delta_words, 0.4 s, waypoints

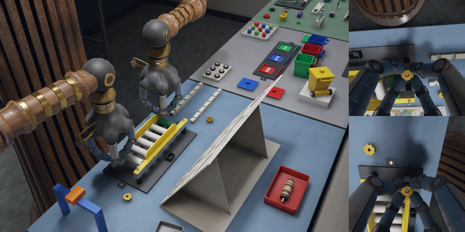R -198 747 734, 0 100 1, -27 -1 96, 20, tips 0 -19 179, 20 0 178, 1 20 179, -20 1 178. L -62 747 951, 1 100 0, -15 0 99, 19, tips 0 20 178, 19 0 178, -1 -19 179, -20 1 178. Base. Camera 827, -2 63 77, 100 3 0

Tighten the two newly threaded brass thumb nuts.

R left 1 cw 51 close 18t500511494i485503493m494483491r516496492 L right 0 cw 50 close 17t500493496i489499494m503512494r512498494 B500500500
